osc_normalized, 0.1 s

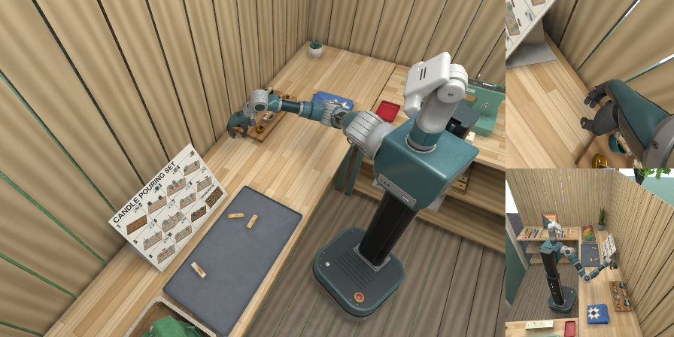R 244 -666 141, 0 0 -100, 70 -71 0, 28, tips 15 26 124, 24 68 126, 7 68 125, -10 40 66, -21 39 60. Base. Camera 745 206 1187, -33 -51 -79, -79 61 -6

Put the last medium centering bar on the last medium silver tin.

[0.124, 0.094, -0.005, 0.008, -0.001, 0.079, 0.42, 0.000, 0.000, 0.000, 0.000, 0.000, 0.000, 0.000, 0.000, 0.000, 0.000, 0.000, 0.000, 0.000, 0.000, 0.000, 0.000, 0.000, 0.000]
